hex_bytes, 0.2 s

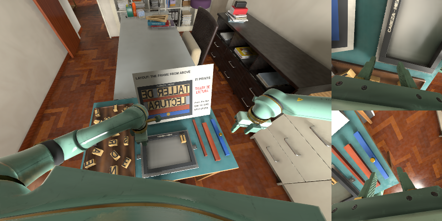R 345 524 246, 0 100 0, 99 0 -13, 50. L -108 586 235, 0 100 0, 20 0 -98, 53. Base. Camera 654, 0 83 56, 100 0 0

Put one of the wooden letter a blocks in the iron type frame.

8008008008008008008C953058B7FC8147F97D684A800800800
